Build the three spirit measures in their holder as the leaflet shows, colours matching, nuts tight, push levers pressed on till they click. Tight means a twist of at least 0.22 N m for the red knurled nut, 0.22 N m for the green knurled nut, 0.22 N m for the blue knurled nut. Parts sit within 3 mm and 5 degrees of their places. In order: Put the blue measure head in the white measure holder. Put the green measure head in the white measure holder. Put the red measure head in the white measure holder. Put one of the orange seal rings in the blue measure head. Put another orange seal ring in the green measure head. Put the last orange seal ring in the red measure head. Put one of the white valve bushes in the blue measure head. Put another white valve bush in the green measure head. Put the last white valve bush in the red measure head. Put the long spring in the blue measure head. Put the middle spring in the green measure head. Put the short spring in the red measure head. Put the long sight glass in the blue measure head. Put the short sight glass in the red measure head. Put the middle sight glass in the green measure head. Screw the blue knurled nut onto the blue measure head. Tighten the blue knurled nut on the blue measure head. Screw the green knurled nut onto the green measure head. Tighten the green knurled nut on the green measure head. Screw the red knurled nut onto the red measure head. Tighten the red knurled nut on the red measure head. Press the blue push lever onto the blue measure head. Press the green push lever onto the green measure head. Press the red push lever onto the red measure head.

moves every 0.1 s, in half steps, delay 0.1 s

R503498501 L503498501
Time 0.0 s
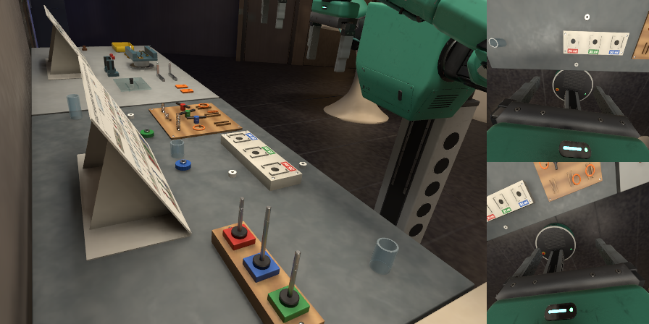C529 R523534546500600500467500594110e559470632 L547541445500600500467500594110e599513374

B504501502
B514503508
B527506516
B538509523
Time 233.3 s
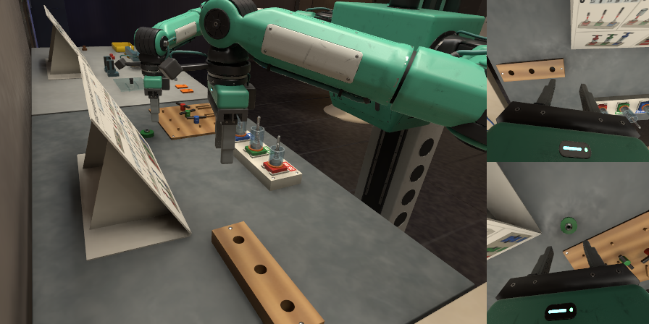C529 R436600494500600500480500598061e475534578 L494571384500600500478500597049e580529350

R483508503501500502500
hold
R502498499
hold
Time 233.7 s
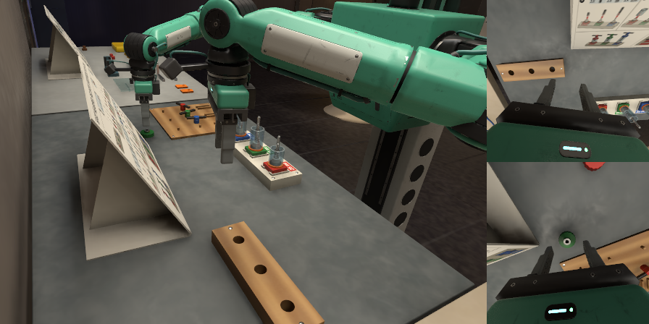C529 R431604495500600500477500597061e475536576 L494571384500600500478500597049e580529350

hold
R502512499
R502526499
R502538499
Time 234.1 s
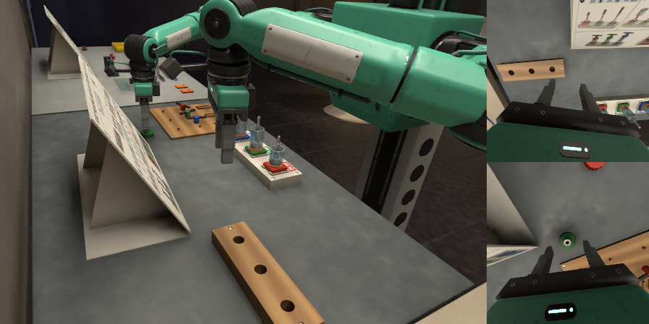C529 R431606494500600500477500597061e475536576 L494571384500600500478500597049e580529350

R502542499
R502538499
R500528500
R500512500
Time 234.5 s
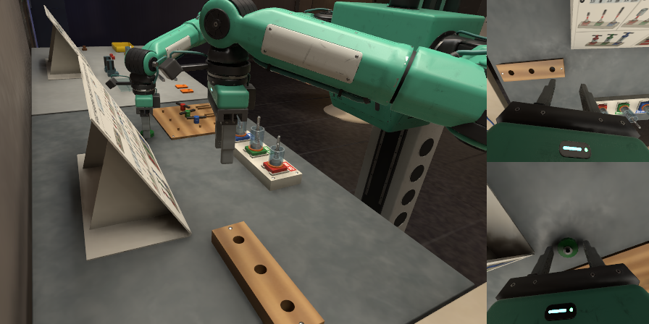C529 R430614494500600500477500597061e474540575 L494571384500600500478500597049e580529350

R503502501
hold
R503498501500500500487
hold
hold
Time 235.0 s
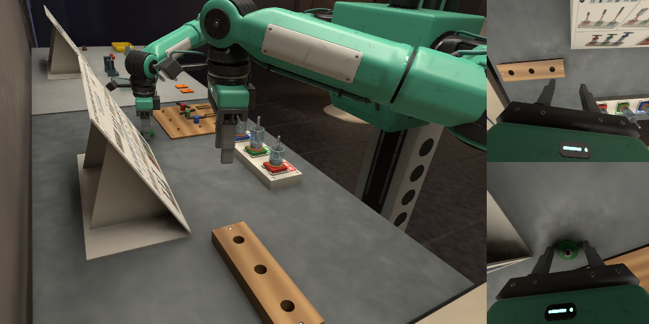C529 R430615494500600500477500597053e474541575 L494571384500600500478500597049e580529350

hold
R503498501500500500460
R503496501500500500460
R503496501500500500490
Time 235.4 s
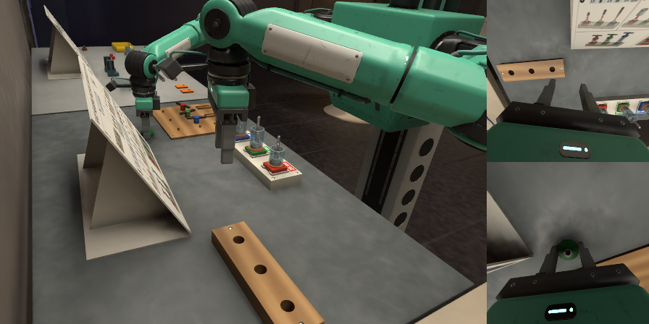C529 R430615494500600500477500597040e474541575 L494571384500600500478500597049e580529350

R502498499498500501490
R502498499498500501490
hold
hold
hold
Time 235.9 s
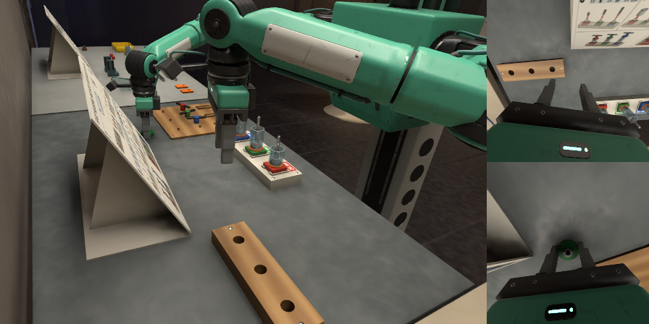C529 R430615494500600500477500597040e474541575 L494571384500600500478500597049e580529350

hold
R503478501
R506456499
R527430491500496500500
R552414481502488499500e499460503 Le497502502
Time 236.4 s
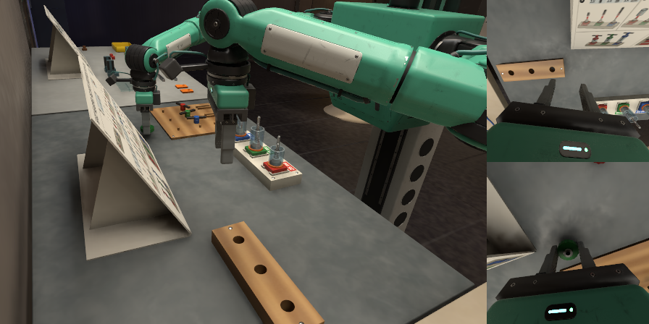C529 R431610494500600499477501597040e475540576 L494571384500600500478500597049e580529350

R582422470502478499500
R605440461502468499500
R613454456500458500500
R612452454500452500500
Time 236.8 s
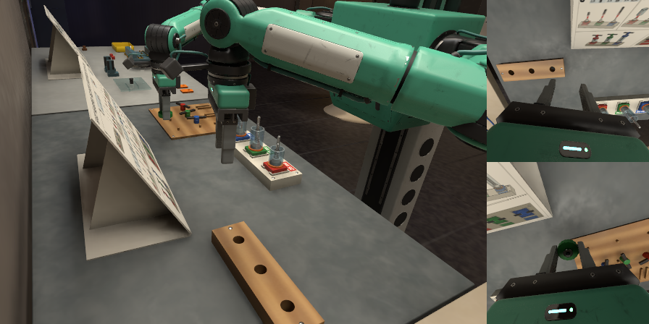C529 R449595487499600500459500591040e475533577 L494571384500600500477500597049e580529350

R613452456501450497500
R613452456501448497500e491474461
R615452455499446498500
R617454454500446500500
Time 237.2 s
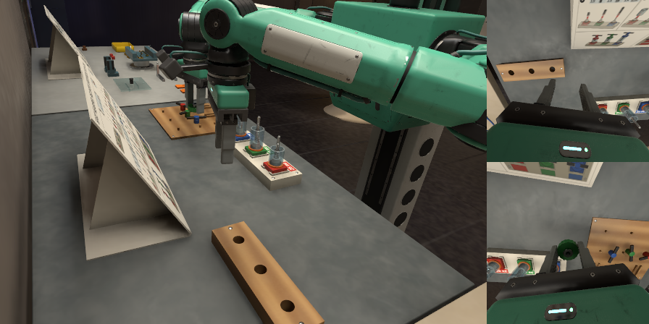C529 R473585478500600500429500570040e474528572 L494571384500600500478500597049e580529350

R616456457502448499500
R614456458502454499500
R612454457499460498500
R607462460499468498500e497472425
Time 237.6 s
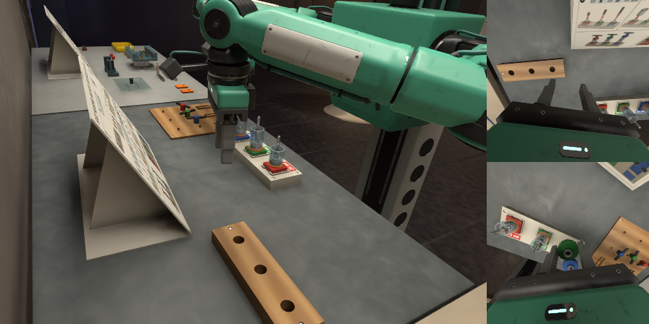C529 R497576469499600500409499541040e472523560 L494571384500600500478500597049e580529350

R587490470499480498500e499484436
R561520478500492500500
R533534490
R512532497
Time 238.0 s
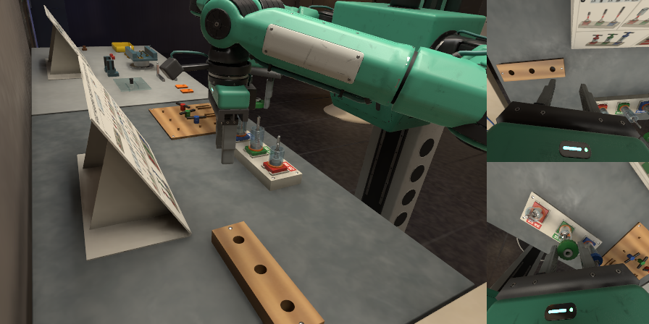C529 R513575463499600500404499529040e471519547 L494571384500600500478500597049e580529350

R501518502499500498500
R501506502
hold
hold
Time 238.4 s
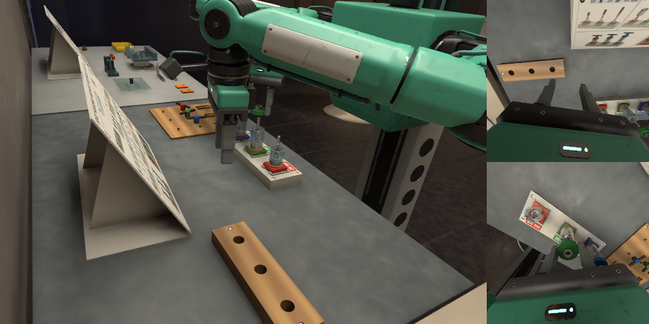C529 R513579463500600500404500529040e471522545 L494571384500600500478500597049e580529350

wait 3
R503500501
R504502500
R504504500
R504502500
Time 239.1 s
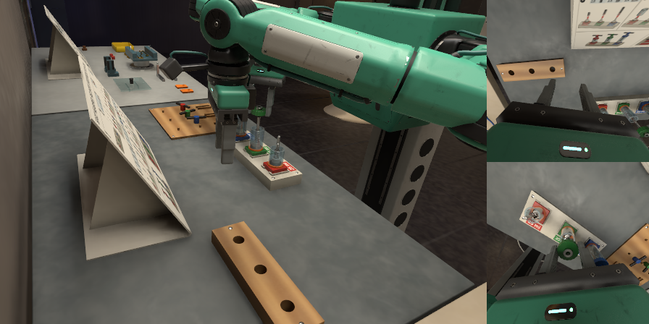C529 R514580462500600500404500529040e471522545 L494571384500600500478500597049e580529350

R504502502
R504502502
R501502502
R501502502
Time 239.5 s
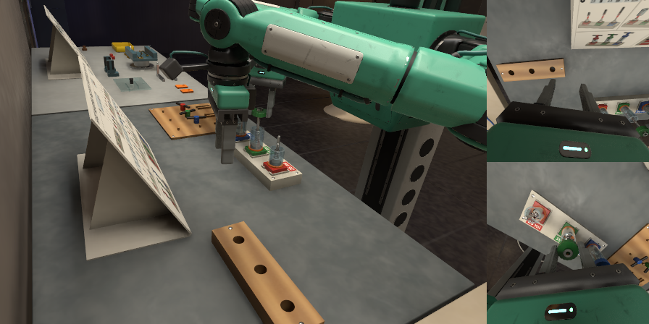C529 R514580462500600500404500529040e471523544 L494571384500600500478500597049e580529350

R501504502
R504504502
R504504502
R501504502
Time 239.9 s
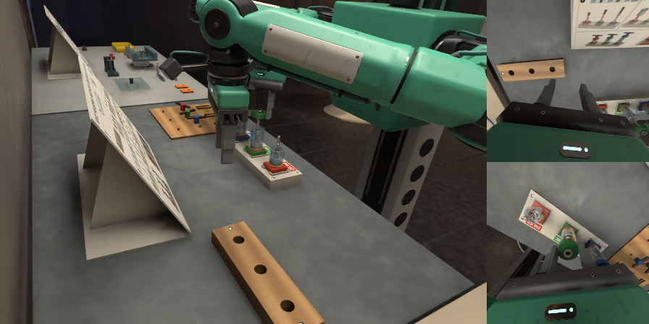C529 R514581462500600500404500529040e471523544 L494571384500600500478500597049e580529350

R501502502
hold
hold
R501516502
R501534502
